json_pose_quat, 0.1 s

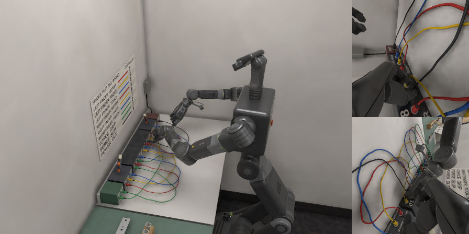R 512 -234 132, 62 -1 -78, -11 99 -10, 28, tips 16 17 107, 16 77 108, 6 43 74, -10 40 66, -21 39 59. L 602 -114 42, 66 11 -75, -12 99 4, 0, tips 15 -39 124, 16 -55 125, 6 -44 68, -10 -40 60, -21 -40 54. Base. Camera -141 1465 1296, 30 -80 -53, -94 -34 -1
{"right": {"position": [0.512, -0.234, 0.132], "rotation": [0.327, -0.070, 0.942, -0.030], "gripper": 0.028, "thumb": [0.016, 0.017, 0.107], "index": [0.016, 0.077, 0.108], "middle": [0.006, 0.043, 0.074], "ring": [-0.010, 0.040, 0.066], "little": [-0.021, 0.039, 0.059]}, "left": {"position": [0.602, -0.114, 0.042], "rotation": [0.354, -0.050, 0.933, 0.040], "gripper": 0.000, "thumb": [0.015, -0.039, 0.124], "index": [0.016, -0.055, 0.125], "middle": [0.006, -0.044, 0.068], "ring": [-0.010, -0.040, 0.060], "little": [-0.021, -0.040, 0.054]}, "base": [0.000, 0.000, 0.000]}

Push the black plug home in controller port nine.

{"right": {"position": [0.512, -0.234, 0.133]}, "left": {"position": [0.607, -0.113, 0.044], "thumb": [0.017, -0.051, 0.120], "index": [0.018, -0.045, 0.122], "middle": [0.006, -0.044, 0.065], "ring": [-0.010, -0.041, 0.058], "little": [-0.021, -0.039, 0.052]}}
